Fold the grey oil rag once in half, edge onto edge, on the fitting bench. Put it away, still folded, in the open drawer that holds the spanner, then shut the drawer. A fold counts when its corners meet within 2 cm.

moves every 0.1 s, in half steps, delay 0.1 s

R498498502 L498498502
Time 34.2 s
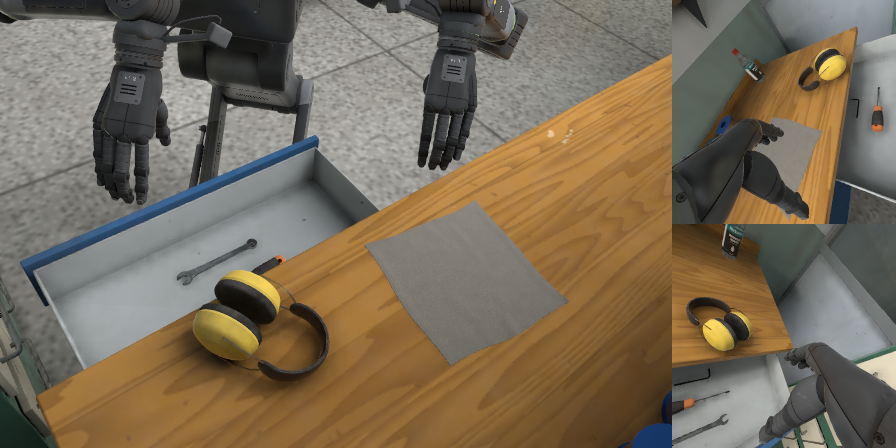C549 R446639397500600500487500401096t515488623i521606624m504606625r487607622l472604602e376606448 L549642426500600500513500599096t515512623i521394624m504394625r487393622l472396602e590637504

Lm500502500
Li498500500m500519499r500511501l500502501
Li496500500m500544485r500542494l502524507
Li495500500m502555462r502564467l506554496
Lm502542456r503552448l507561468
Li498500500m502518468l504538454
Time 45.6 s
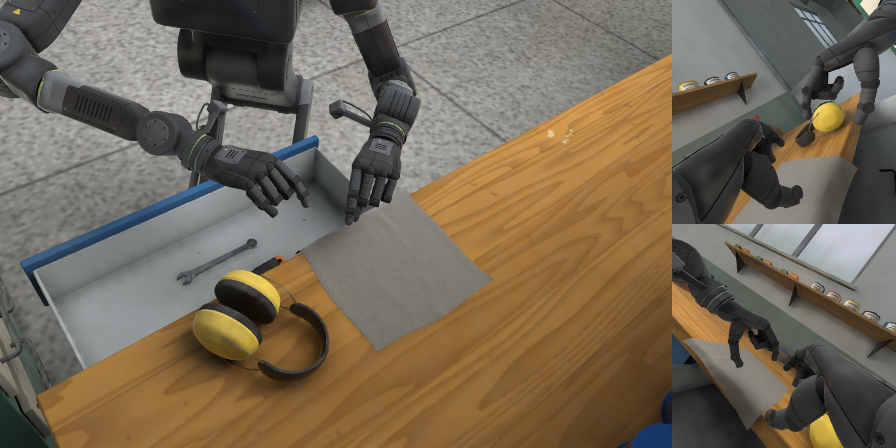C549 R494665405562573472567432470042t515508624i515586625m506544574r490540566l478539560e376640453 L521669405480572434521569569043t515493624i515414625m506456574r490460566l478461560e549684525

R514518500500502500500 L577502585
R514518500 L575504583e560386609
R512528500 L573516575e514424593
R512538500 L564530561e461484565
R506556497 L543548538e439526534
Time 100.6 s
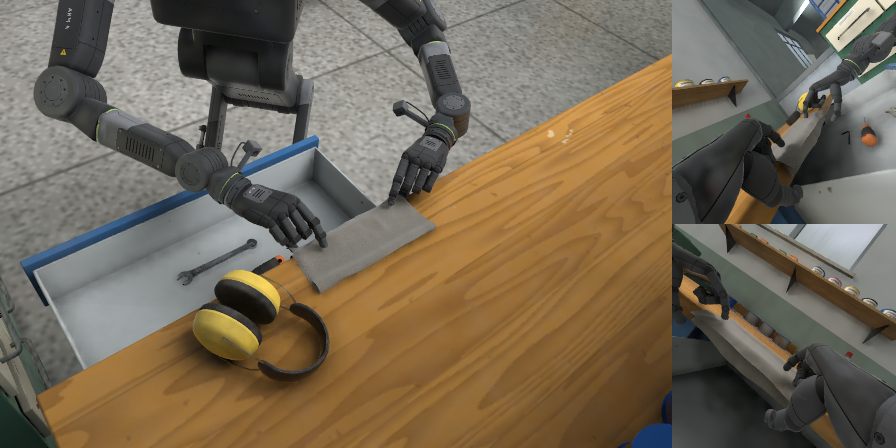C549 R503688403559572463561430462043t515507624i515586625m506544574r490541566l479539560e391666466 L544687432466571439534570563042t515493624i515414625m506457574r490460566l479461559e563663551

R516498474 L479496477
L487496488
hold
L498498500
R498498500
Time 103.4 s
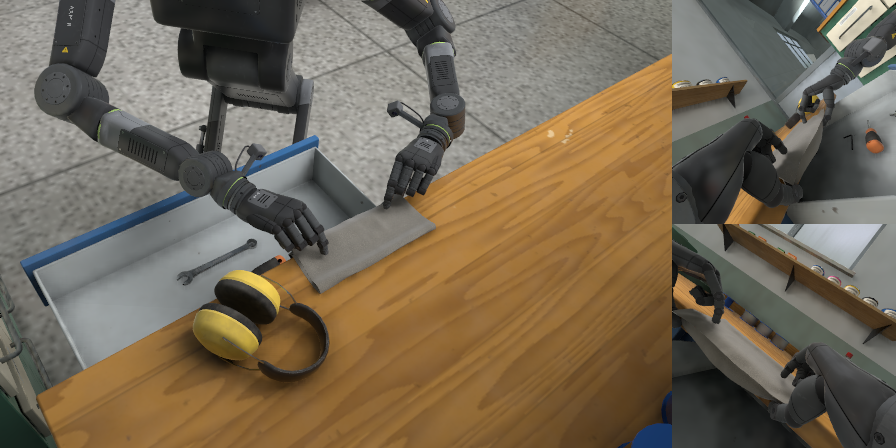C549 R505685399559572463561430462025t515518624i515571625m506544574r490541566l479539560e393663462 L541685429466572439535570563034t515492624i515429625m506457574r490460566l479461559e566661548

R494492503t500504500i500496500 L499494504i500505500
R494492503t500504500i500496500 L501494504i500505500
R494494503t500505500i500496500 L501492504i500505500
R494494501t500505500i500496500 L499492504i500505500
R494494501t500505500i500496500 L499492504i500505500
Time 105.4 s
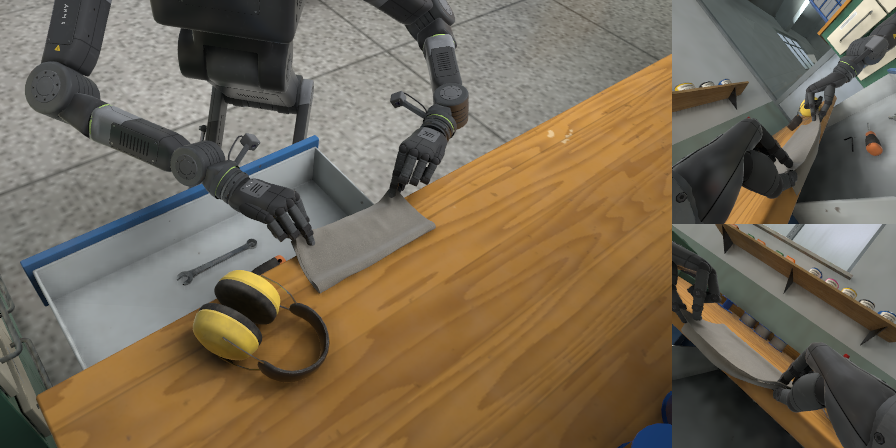C549 R502681401559572463561430462000t515538625i517553626m506544573r490541566l479539559e389663463 L542681432466572439535570563002t515472625i518454624m506457575r490460567l479461559e566659551

Rm500500497r500500497l501500497 Lt500493500
Rm500500497r500500497l501500497 Lt500493499
Rm500500497 Lt500492499
Rt502518495i503486495m500500497r500500497l500500498 Lt500492499
Rm500500497r499500497l500500498 Lt500495499
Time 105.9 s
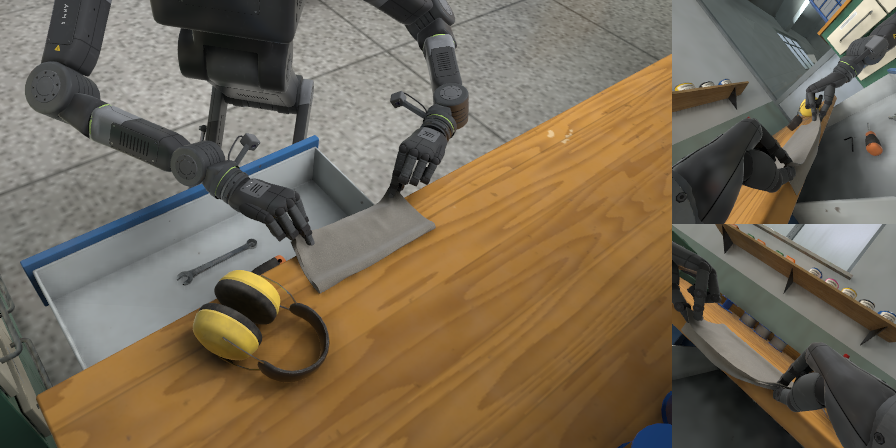C549 R502681401559572463561430462000t515537626i517551625m506544569r491541561l479539555e389663463 L542681432466572439535570563000t515466625i517452625m506457575r490460567l479461559e566659551

Rm500500497l500500498 Lt501492498i501506498m500500499r500500499
Rm500500497r500501497l500501498 Lt501488496i502511496m500500497r500500497l500500498
Rm500500497r500501498 Lt501485495i502513494l501500497
Rm500501498l500501499 Lt501485495m500500497r500500497
Rm500501498r500501499l500501499 Lm500500497r500500497l501499497
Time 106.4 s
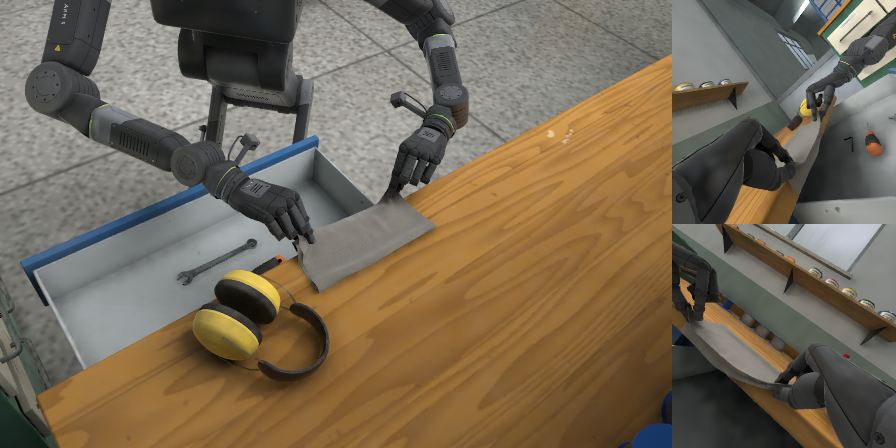C549 R502681401559572463561430462000t516538626i520551626m506544564r490541557l479540552e389663463 L542681432466572439535570563000t516465625i520452625m506457572r490460564l479461557e566659551

Lm500500497r500500497
Rr500501499l500501499 Lm500500497r500500497l500500498
Rr499501499 Lm500500497r500500497l500500498
Lm500500497l500500498
Lm500500497r500499497l500499498
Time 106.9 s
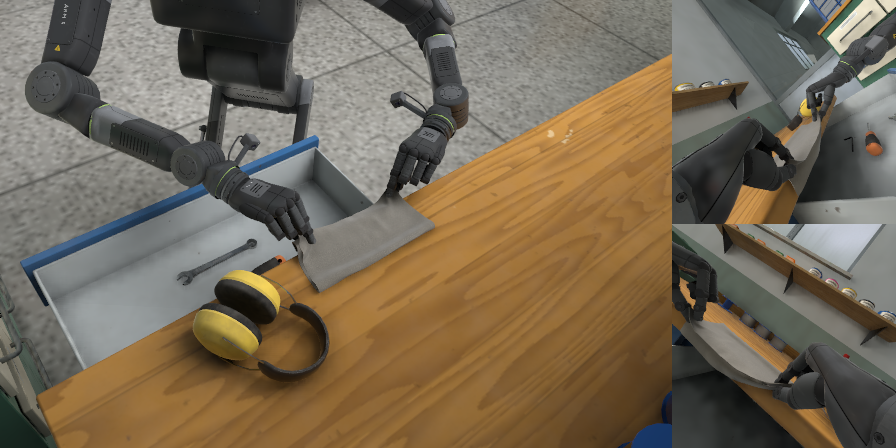C549 R502681401559572463561430462000t516538626i520551626m506545562r490542556l478542551e389663463 L542681432466572439535570563000t517464625i521451625m506457568r490460560l479460554e566659551

Lm500500497l500499498
hold
Lm500499498r500499499l500499499
hold
Lm500499499r499499499
Lr499499499
hold
Lr500499499
Rt501516495i499487495 Lt499487496i499513495r500499500
R500498500t500505497i497497498m500499504r500499502l501499502 Lt498497498i497502499m500501503r500501502l500500501
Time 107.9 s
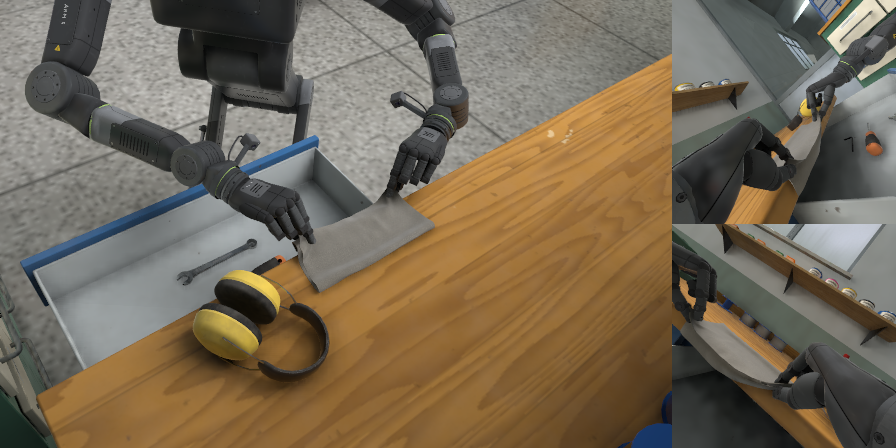C549 R502681401559572463561430462000t516538626i520551626m506545562r490543556l478542551e389663463 L542681432466572439535570563000t517464625i521451625m506455563r490458556l478458551e566659551

R500496498t500488499i496515501m500499508r500498507l501499503 L498496498t497511499i494485501m500501506r500501503l500501503
R500496498t500480499i497521500m500500508r500498506l501498507 L496496497t499520500i493473501m500502509r500501506l501502507
R500496498t500478499i497526500m500500506l501498506 L496496497t500521500i496474500m500501508r500501505l501502507
Rt500486499i499517498m500500502r500500502 L496496497t500512500i497483499m500500506
R496496499t500495499i499507499m500500502r500500502l500500502 L500496500t500504500r500500502
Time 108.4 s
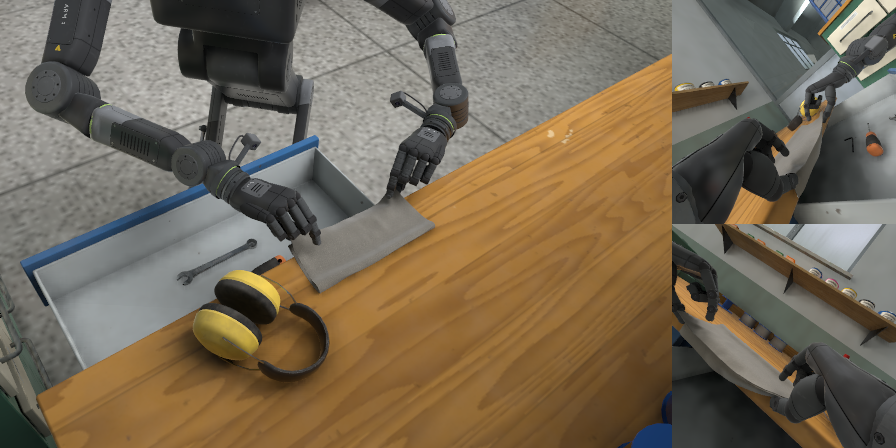C549 R503681401559572463561431462015t515525625i516566626m506544570r490540562l479540556e389662462 L542681431466572439535570563016t515476624i517434626m506457570r490459561l478460556e566659551

R485496508m500500503l500500502 L505496511r500500502
R472496516r500500502 L511496524r500500502
R463492521r500500502 L514490530r500500502
R467480518 L512480528
R481456509 L508456513r500500501e512470516
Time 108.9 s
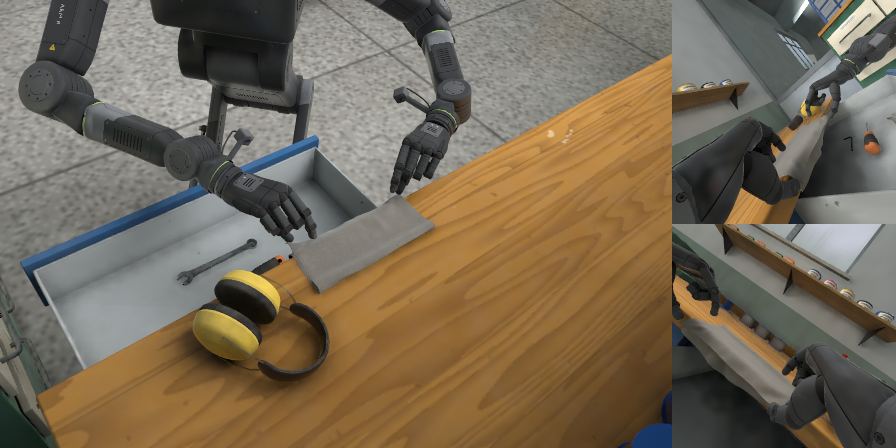C549 R498680404559572463561431462030t515516624i515577625m506544574r490540565l479539560e385663464 L544680435467572439535570563030t515484624i515423625m506457574r490459565l479461559e564658555

R503444494 L503444492
R532452472 L499452460
R553474453 L499472433
R564488442 L501488417
R567496440 L501496415e552488416
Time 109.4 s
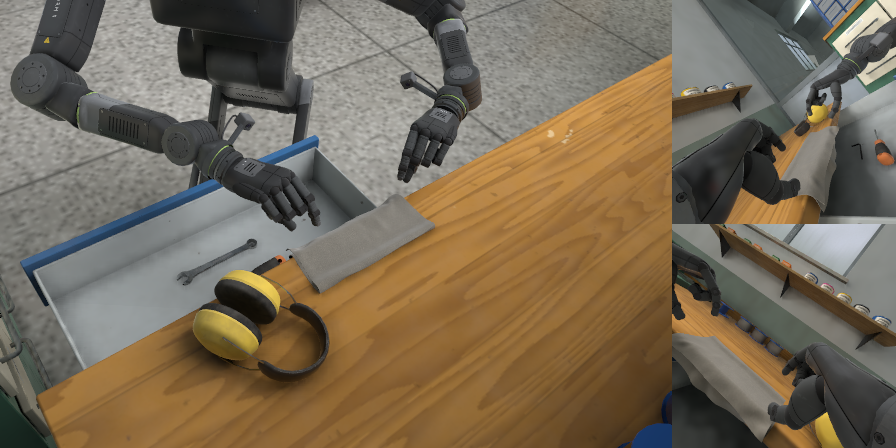C549 R502670400559572464561430462030t515516624i515577625m506544575r490540566l479539560e387657459 L545670431466572439535570563030t515484625i515423625m506457574r490459566l479461559e572652550

R562504446 L499502421e541492421
R551512454 L499512435
R528522474 L497522461
R510528489 L498530484
R500530498 L496528497
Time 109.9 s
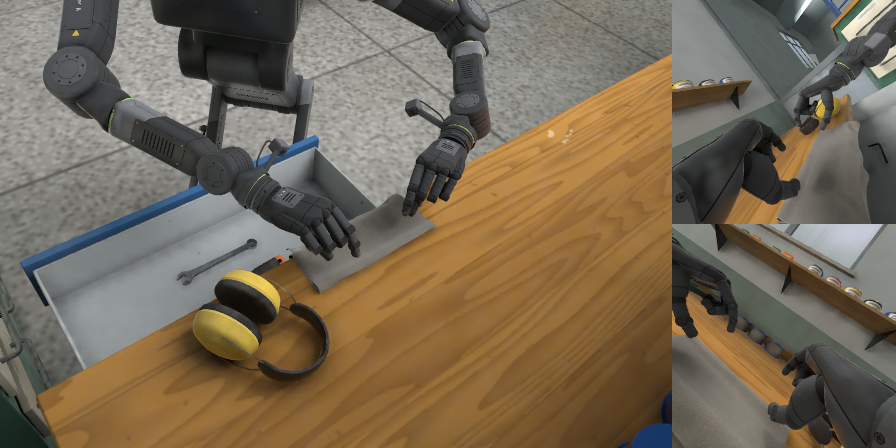C549 R516672388559572464561431462030t515516624i515577625m506544575r490540566l479539560e405647452 L546672413466572439535570563030t515484625i515423625m506457574r490459566l479461559e580652533

R500524500 L498522502
R502512498 L500512500
R503504494 L505504495
R505502491t500498501 L505500491
R508502487 L506500489
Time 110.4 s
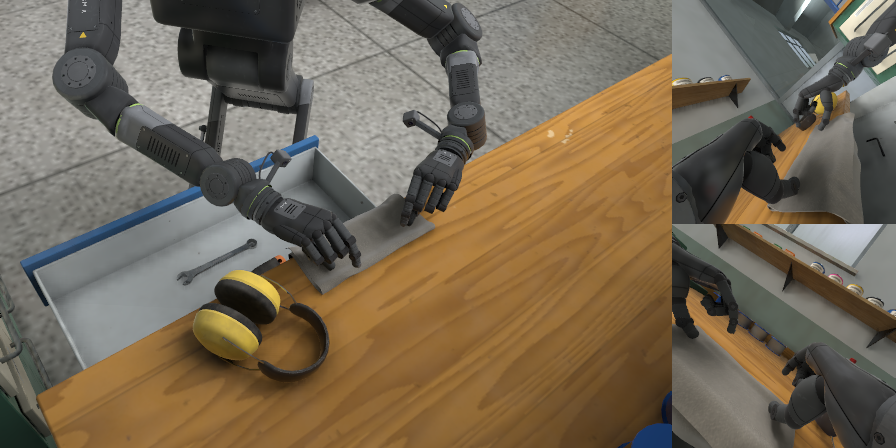C549 R517677387559572464561430462028t515518624i515577625m506544575r490540566l479539560e407649453 L546677412466572439535570563027t516482624i515423625m506457574r490459566l479461559e578656532

R506500487t500497501 L506500489t499503500
R503500490 L503500492t499504500
Rt499495500 L501500496
hold
R498502498t499495500 Lt498505500
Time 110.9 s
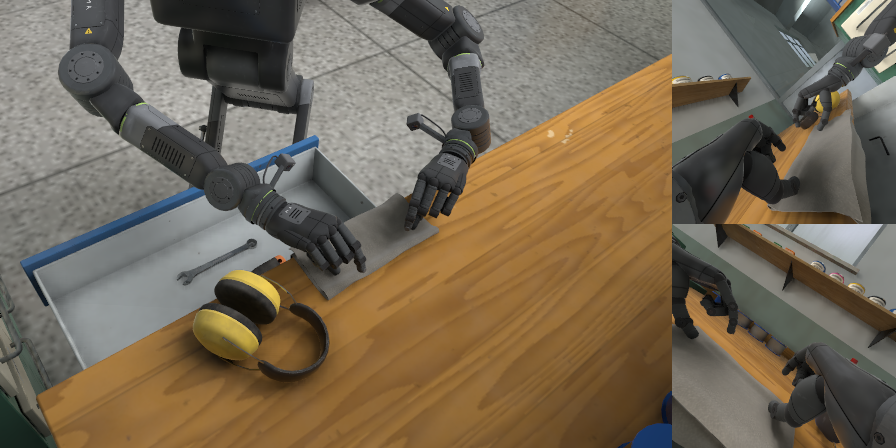C549 R519677385559572464561430462027t515518624i515577625m506544575r490540566l479539560e410646452 L548677410466572439535570563027t516482624i515423625m506457574r490459566l479461559e578657530

hold
Rt499494500i500501500 Lt498507500i500499500
R496502501t499487500i500506500 Lt498513500i500494500
R494502503t499483500i500508500 Lt498517500i500492500
R496488501t499482500i500507500 L496486497t498518500
R500472498t500482500 L495468495t498518499
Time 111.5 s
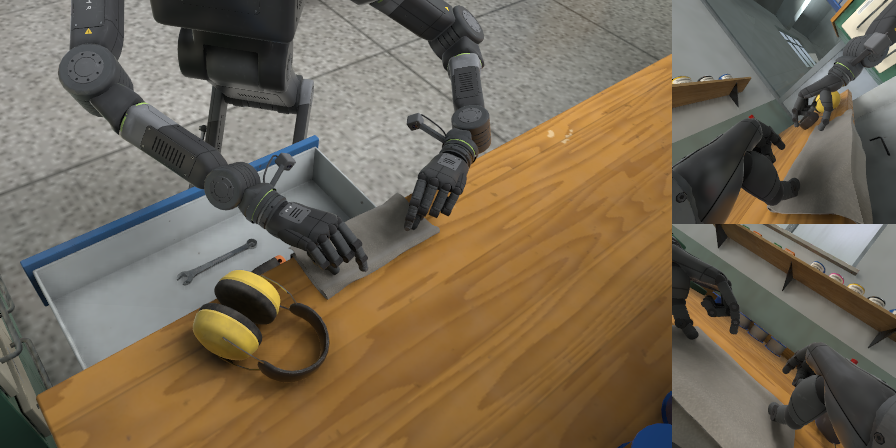C549 R519676385559572464561430463032t515515624i515582625m506544575r490540566l479539560e410646452 L548677410466572439535570563032t515484624i514418625m506457574r490459566l479461559e578657530

R502460512t500484499 L493456507t499516499e521462507
R497458538t500493499 L492454527t500506499
R488470571t500506500 L492468557t501494501
R477486592t500509500e455568536 L497486580t501490501
R476500604t500509500e456572544 L500500591
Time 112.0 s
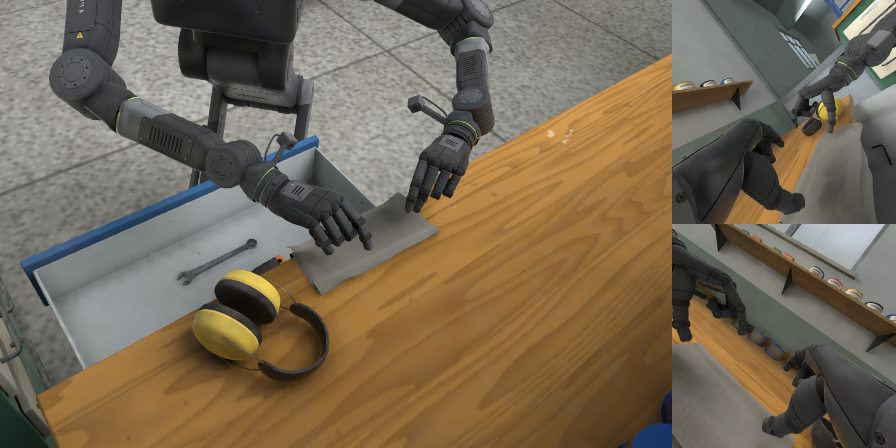C549 R519669392559572464561431462051t515499624i515586625m506544575r490540566l479539560e405651454 L547669415467572439535570563051t514501624i515415625m506457574r490459566l479461559e581650535

R477506606t500505500e468580558 L500506591
R482524588e488590573 L500524575
R489546563e506584577 L499546552
R499564536e515564567 L498566526
R504568513e518540547 L499570504
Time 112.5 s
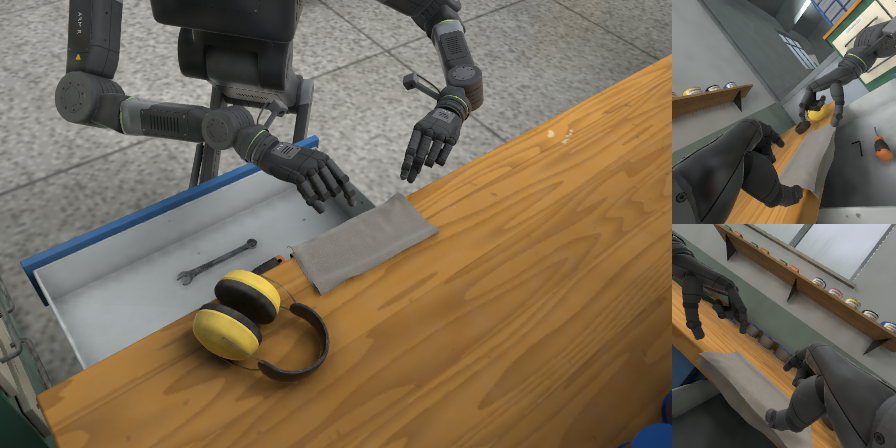C549 R513674415559572463561430462042t515508624i515586625m506544575r490540566l479539560e398672470 L547673435467572439535570563042t515493624i515415625m506457574r490459566l479461559e567655555

R511558493 L493560489
R519546482 L485546480
R523526477 L477526473
R526510473 L474510468
R526500471 L474500468e522498475
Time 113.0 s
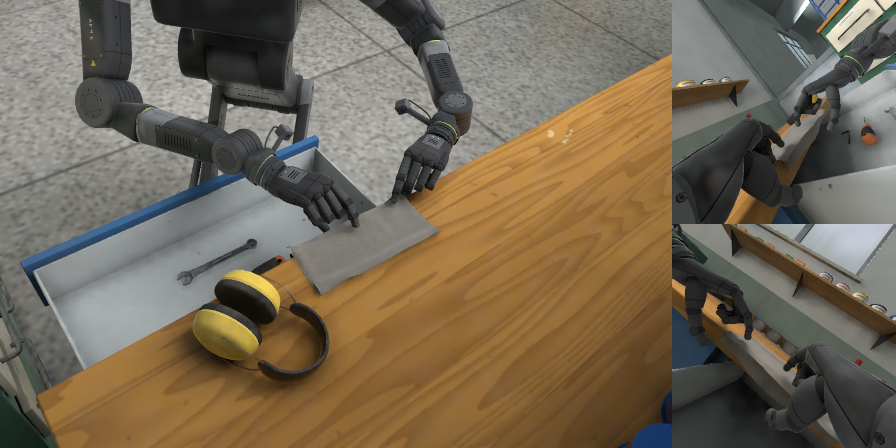C549 R517687415559572463561431462042t515508624i515586625m506544575r490540566l479539560e404676475 L546687434466571439534570563042t515493624i515415625m506457574r490459566l479461559e562663552

R524498473 L476498470
R515498482 L483498479
R505498491
hold
hold
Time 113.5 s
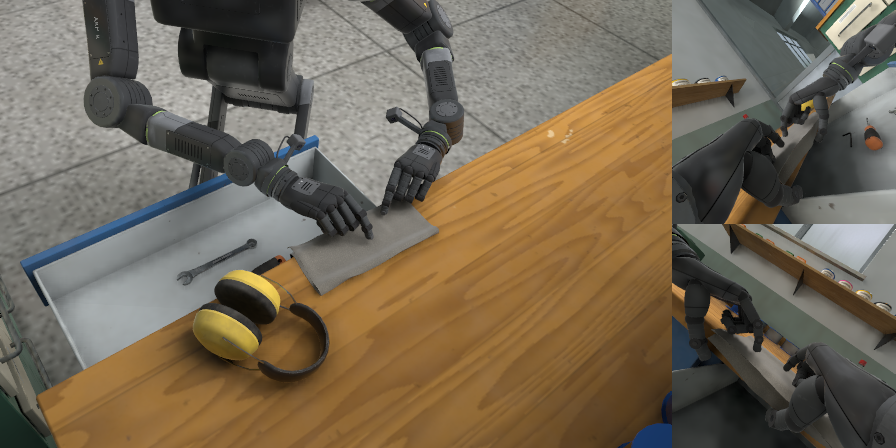C549 R523687409559572464561431462042t515508624i515586625m506544575r490540566l479539560e409672471 L541687427466572439535570563042t515493624i515415625m506457574r490459566l479461559e565663547

hold
Rt500497500i500503500 L500496502t500497500i500505500
R500498498 L500494502t500496500i500506500
L499492504
R500500498 L499492504t500496500i500505500
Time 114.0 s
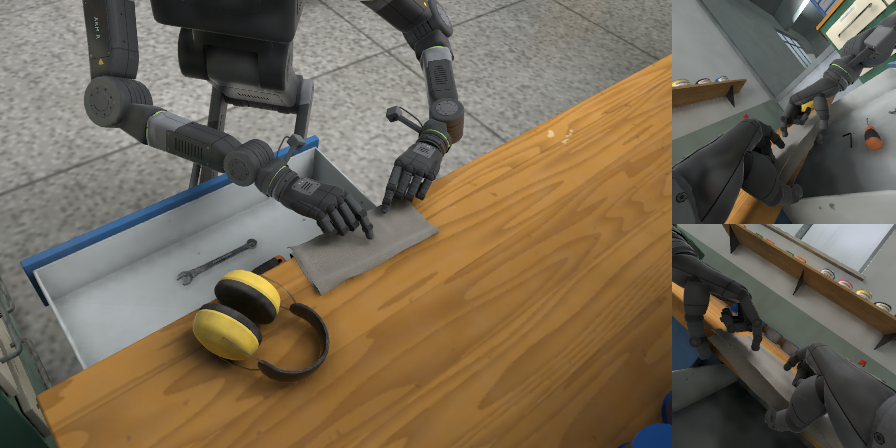C549 R523687409559572463561431462045t515506624i515588625m506544575r490540566l479539560e410672471 L541687428466572439535570563039t515491624i515418625m506457574r490459566l479461559e565663547

L499492504t500496500i500505500
L502494502i500505500
R498502498 L502494502t500496500i500505500
L502494502t500496500i500504500
L499492504t500496500i500504500
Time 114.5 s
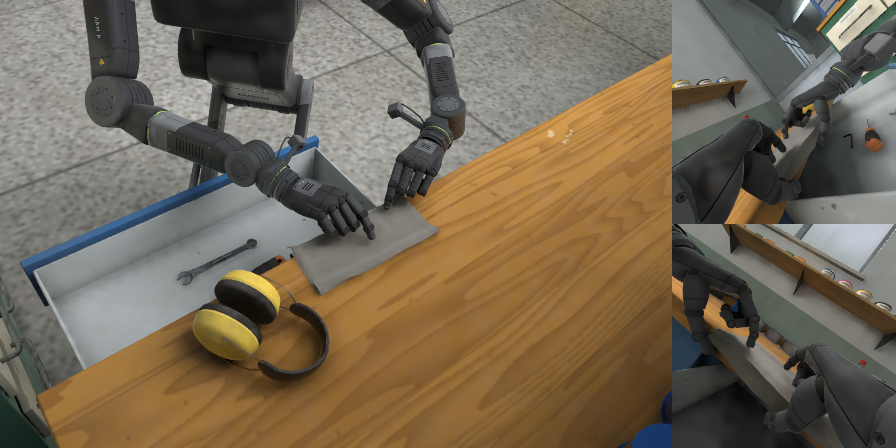C549 R523687409559572463561430462046t515505624i515588625m506544575r490540566l479539560e410672471 L541685429466572439535570563031t515486624i515425625m506457574r490459566l479461559e565662548

L499492504t500496500i500504500
L499492504t500495500i500504500
L500492502t500495500i500504500
R500500502 L500492502t500495500i500504500
R501500504 L500492502t500495500i500504500
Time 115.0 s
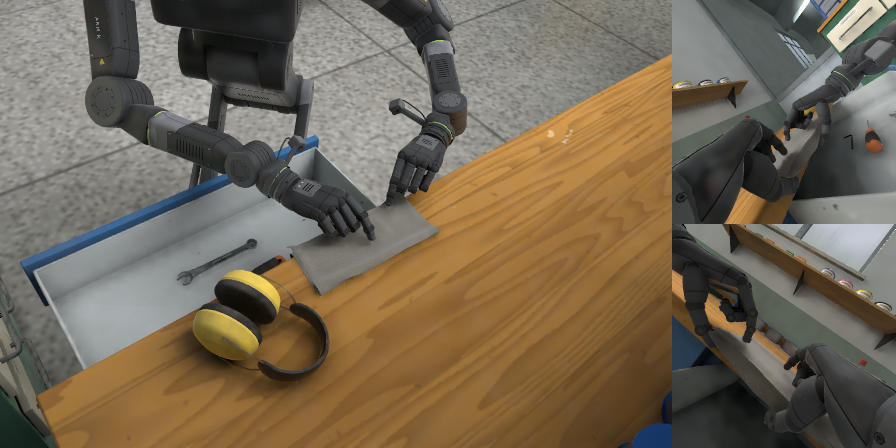C549 R523688409559572463561430462046t515505624i515588625m506544575r490540566l479539560e410672471 L542684430466572439535570563022t515480624i515431625m506457574r490459566l479461559e566661549

R507498507 L501494504t500495500i500504500
R511498508 L501494504t500495500i500504500
R515498510 L502492502t500495500i500505500
R516498512 L500492502t500495500i501505500
R516498514 L500492502t500495500i501505500
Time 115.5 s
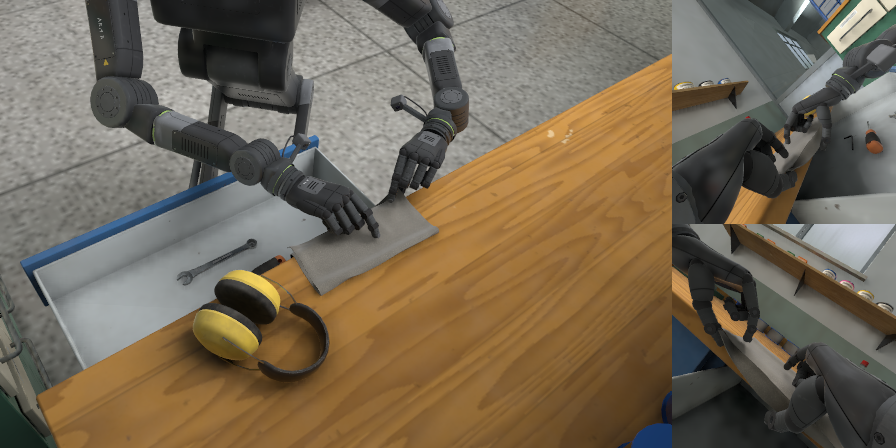C549 R526688411559572463561431462046t515505624i515588625m506544575r490540566l479539560e412673473 L543682431466572439535570563010t515472625i515437625m506457574r490459566l479461559e566660550

R516500514 L499494504t500495500i501505500
R514498512 L502494502t500495500i500505500
R513498510 L502494502t500495500i500505500
R507500507 Lt500495500i501505500
R505500505 Lt500495500i501505500
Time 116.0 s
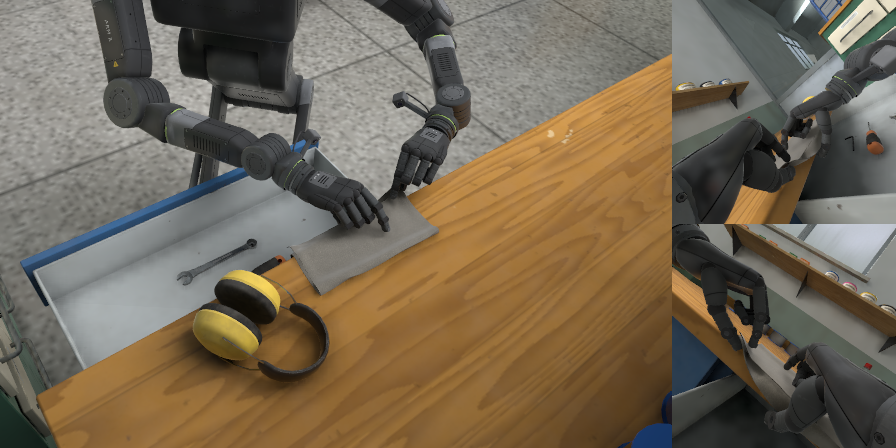C549 R530687414559572463561431462046t515505624i515588625m506544575r490540566l479539560e417675476 L543681432466572439535570563000t515465625i516444626m506457574r490459566l479461559e566659551

Lt500494499i501505499
Lt500493499i501506498
R498498498 Lt500492499i501506498
Lt500494498i501505498
Lt500491497i501509497m500500497r500500498l500500498
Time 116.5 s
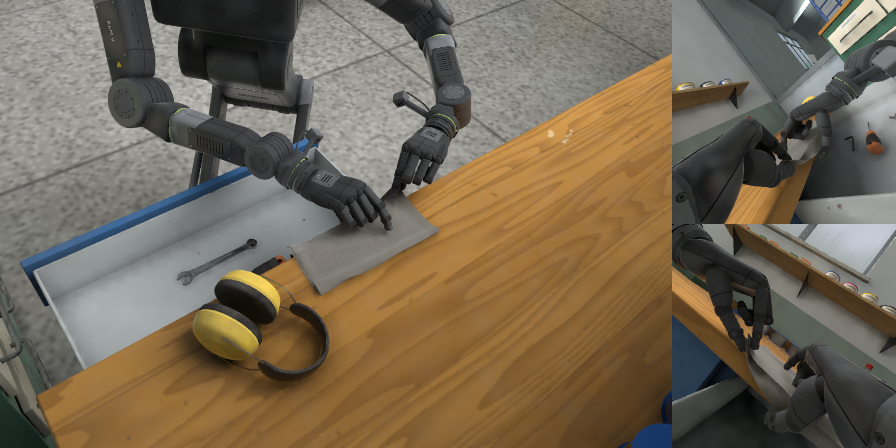C549 R531688415559572463561431462046t515505624i515588625m506544575r490540566l479539560e418676477 L543681432466572439535570563000t516462626i517446626m506457574r490459566l479461559e565659552

Lt500492497i501509497r500500497
Lm500500497l501500497
R496498499t500506500i500495500 L498498500m500500497r500500497
R496494501t500511500i500489500 Lm500500497r500500497l501499498
R494490503t500504500i500497500l500500499 Lm500500497l500499498
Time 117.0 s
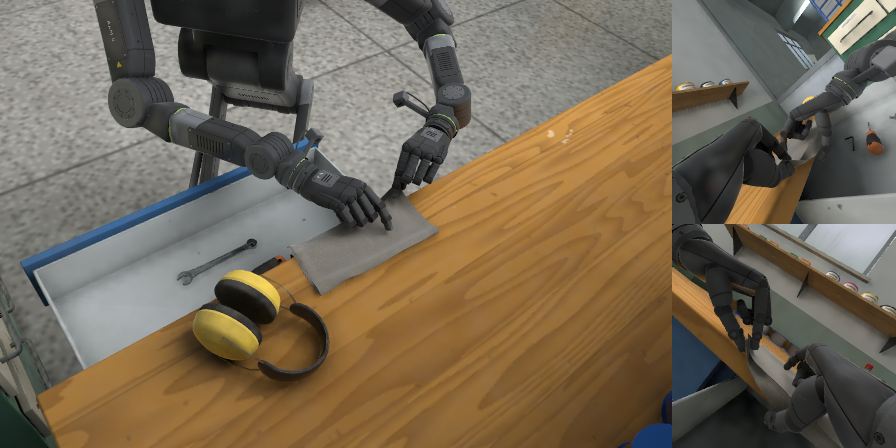C549 R531687415559572463561430462045t515506624i515587625m506544575r490540566l479539560e418676477 L543681432466572439535570563000t515462625i517447626m506457571r490459563l479461556e565659552

R494486503t501509500i501493500m500499498r500500498l500500498 Lr500499498
R492486501t500509500i501494500m500500497r500500497l501500497 Lm500499498
R492488501m500500497 Lt500491497l500500499
R494488501t500508499i500494499m500500497r500500497l501500497 Li501509497r500499499
R494488501t500508499i500495499m500500497 Lt500490497m500500499
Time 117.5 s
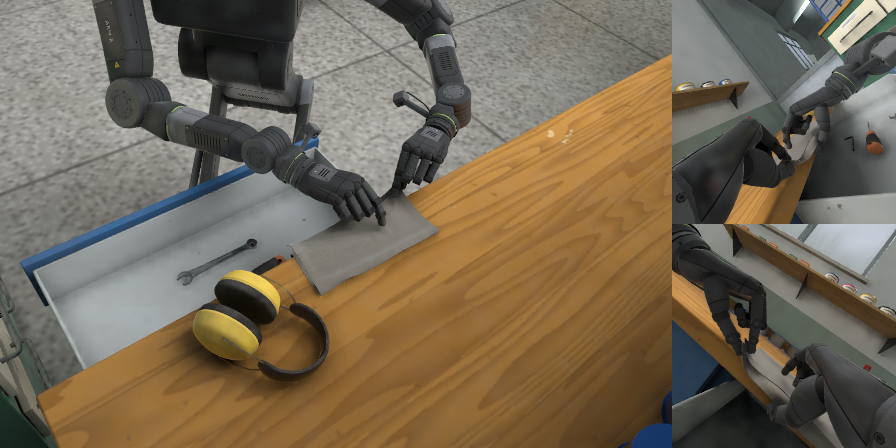C549 R530685416559572463561431462028t516516624i516576625m506544572r490540563l479539557e417676477 L543681432466572439535570563000t515462625i517447626m506456567r490459560l479460554e565659552

R490490499t499499500i499502500m500500503r500500502l500500502 Lr500499499l500499499
R483494490r500500504 Lm500500499r500500499
R476496483t499495501r500501504 Li502510497m500500499
R473500478t500498500r500500502l500500502e473486474 Lr500500499l500500499
R473500478e470482470 Lt501489497m500500499
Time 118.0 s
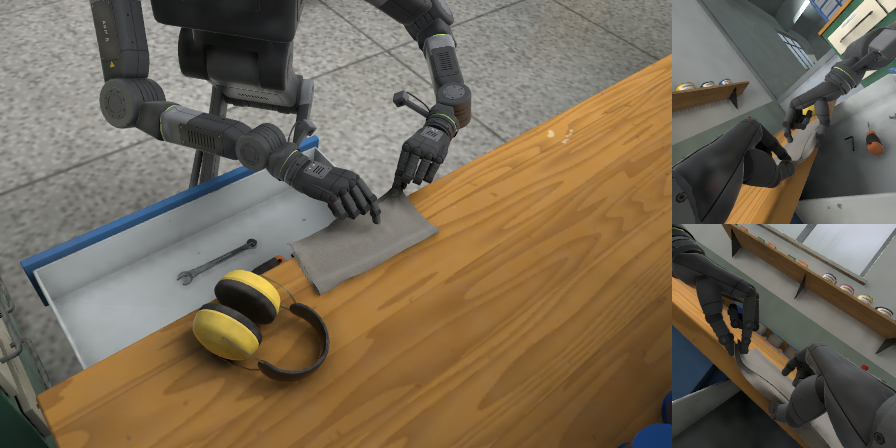C549 R527683415559572463561431462027t515517624i515576625m506544574r490540565l479539559e414676476 L543681432466572439535570563000t515462625i516447626m506456566r490458558l478459553e565659552

R471500478e470480472 Li501510496m500500499r500499499
R470498480e471480476 Lt501490497i501508497
R473498478e473480476 Lt501491497
R471500478e474482480 Lm500500501r500501501l501500501
R471500478
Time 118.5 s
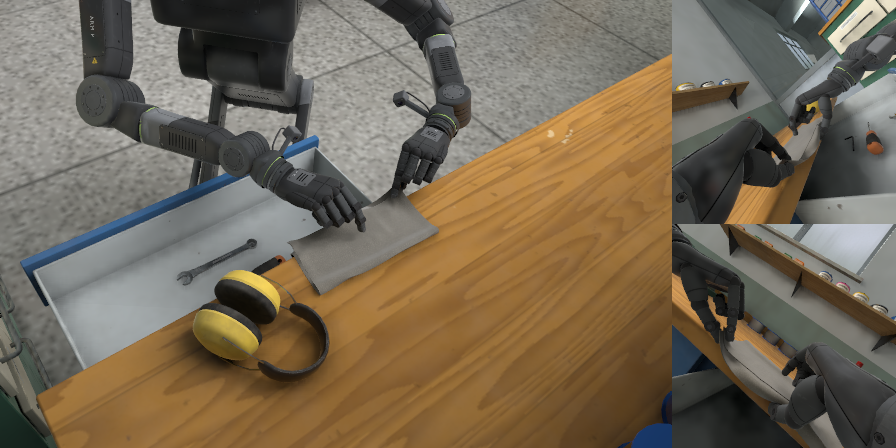C549 R520683410559572463561430462028t515517624i515576625m506544574r490540566l479539560e406671469 L543681432466572439535570563000t515461625i517446626m507456565r490457557l478459552e565659552

R471498478
R473500478 Lt500491497
R471498478 Li501510497
R472500480 Lt500490497
R470498480 Lt501490497
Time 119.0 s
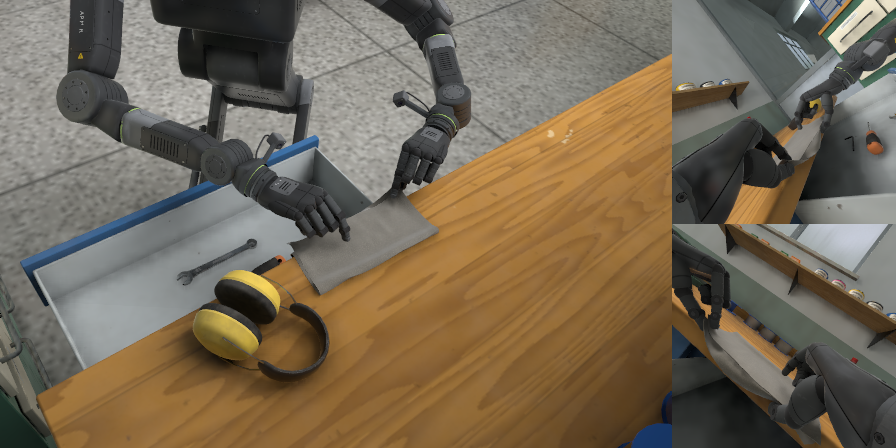C549 R513683404559572463561430462028t515517624i515576625m506544574r490540566l479539560e399667465 L543681432466572439535570563000t515462625i517447626m507456566r490458559l479459553e565659552

R470498480 Lt501489497m500500499r499500499
R473498478 Lt501491498i501508498
R474500480 Lm500500501r499500500
R478500483 Lt501491497r500500501
hold
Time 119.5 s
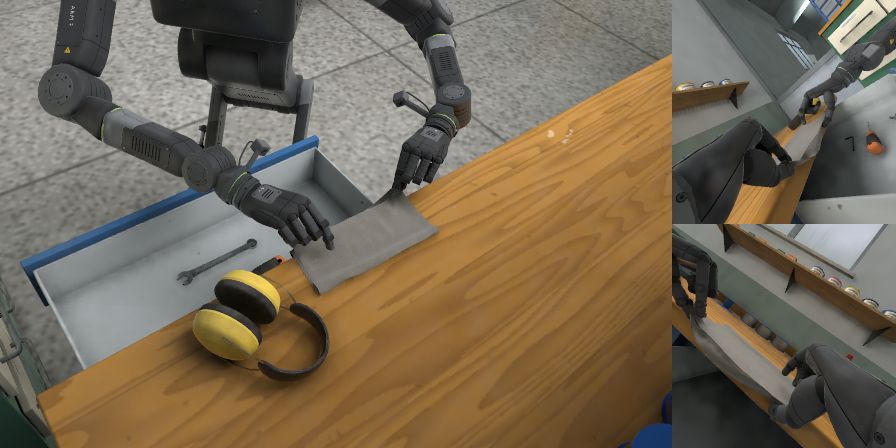C549 R506683399559572463561430462028t515517624i515576625m506544574r490540566l479539560e394663462 L543681432466572439535570563000t515462625i516448626m507456565r490458558l479459553e565659552

hold
hold
Ll500501501
R498498500
R491498507
R480498515
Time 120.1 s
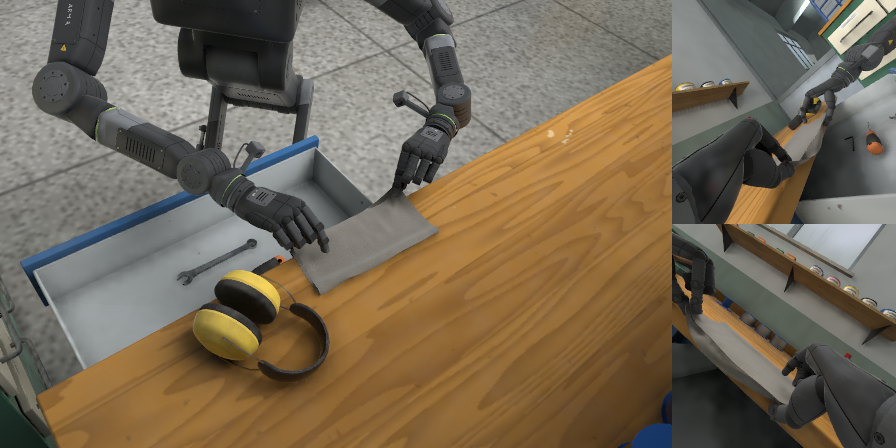C549 R505683398559572463561430462028t515517624i515576625m506544574r490540566l479539560e393662461 L543681432466572439535570563000t515462625i516448626m506456566r490458559l478460554e565659552

R473498523 Lt501490497
R470498524
R474488525 Lt501489497i502508497l501499499
R477474521 Lr500500499
R486454514 Li501509497m500500499
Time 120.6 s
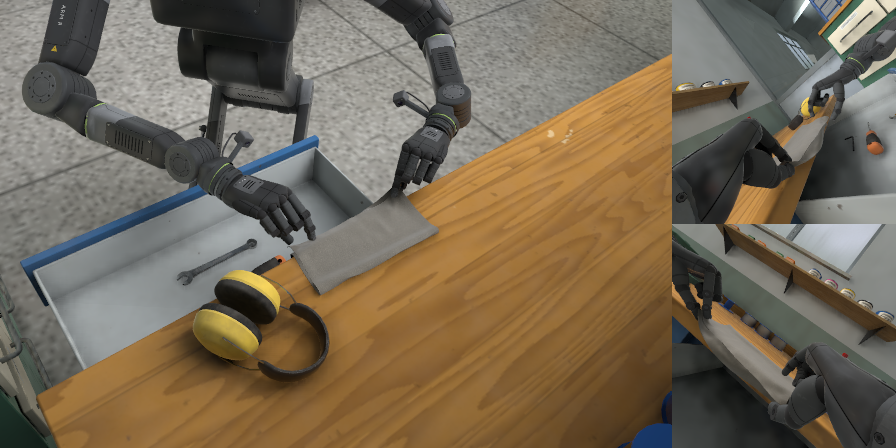C549 R499681404559572463561430462028t515517624i515576625m506544574r490540566l479539560e386665465 L543681432466572439535570563000t515462625i517448626m506456566r490458559l478459554e565659552

R495436503 Lt501487497i501509497
R517440480 Lt500489497i500508497
R538462459 Li501508498
R554482443 Lt501489497m500500501r500500501
R559492435 Ll500500501
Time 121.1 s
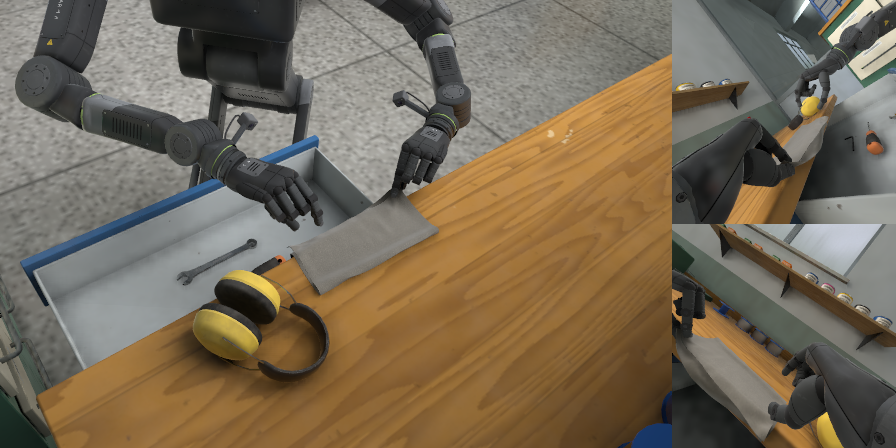C549 R503670400559572464561431462028t515517624i515576625m506544574r490540566l479539560e387659460 L543681432466572439535570563000t515462626i516448626m507456566r490458559l479459553e565659552

R557502435 Lt501488497i502510497
R553510439 Lt501487496i502512496r500500499l500500499
R536522458 Lt501486495i502513495m500500498r500499498
R517530478 Lt501485495i502514495
R503534492 Lt501483494i502515494m500500497r500499498l500499499
